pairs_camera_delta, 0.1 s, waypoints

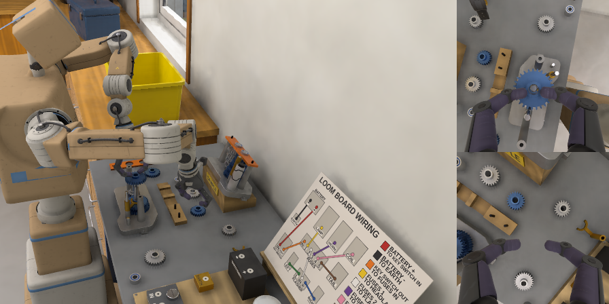R -108 164 1417, 8 72 69, 83 34 -45, 36, tips 0 -27 130, 0 26 131. L -314 80 1469, 18 96 20, -80 26 -54, 19, tips 0 19 131, 0 -16 131. Base. Camera 1865, 7 -86 -51

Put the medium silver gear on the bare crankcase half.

R: position x=+48 y=+20 z=+20 rotation rx=+3.2 ry=+1.8 rz=-1.7 grip=+1 thumb thumb_x=+0 thumb_y=+0 thumb_z=+0 index index_x=+0 index_y=+0 index_z=+0 | L: position x=+0 y=-1 z=+0 rotation rx=+0.0 ry=+0.0 rz=-0.1 grip=-14 thumb thumb_x=+0 thumb_y=-15 thumb_z=-10 index index_x=+0 index_y=+22 index_z=-15 | base forward=+0 left=+0 turn_left=+0.0
